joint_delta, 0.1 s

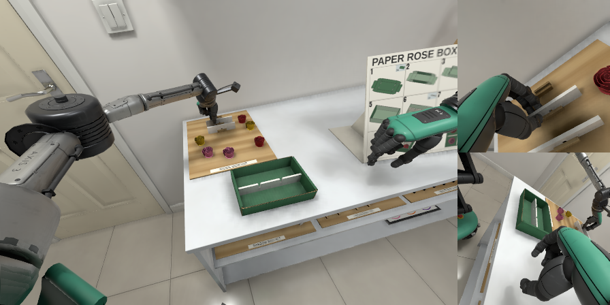R joints 99 43 -80 66 129 -89 -84, 573 -176 876, -5 13 -99, -31 94 14, 25, tips 14 19 125, 15 75 125, 7 43 74, -10 40 66, -22 40 59. L joints 106 43 -101 64 58 -61 68, 733 368 816, 5 3 -100, -82 -57 -6, 1, tips 15 -39 123, 23 -55 125, 6 -55 124, -10 -40 63, -21 -39 57. Torso joints 149. Base. Head 23 29. Camera 194 36 1192, 65 34 -67, 38 -92 -10

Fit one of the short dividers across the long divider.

R500500500500500500500501t500500500i500500500m499500500r500500500l500500500 L500500500499501499499499t501489497i499505498m500506498r500500498l501499498 B500500500
